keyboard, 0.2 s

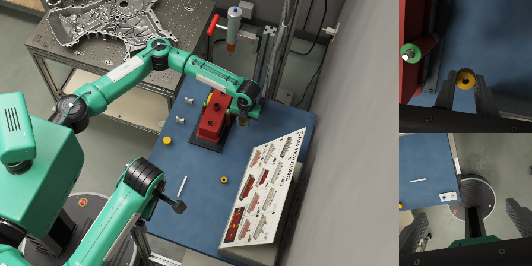R -117 1148 398, 0 100 0, -34 0 -94, 110. L 185 1560 900, 0 100 0, 96 0 -28, 25. Base. Camera 1672, 1 88 48, 100 -1 0

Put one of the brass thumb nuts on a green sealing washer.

L> a15 r20 w12 q15 x25
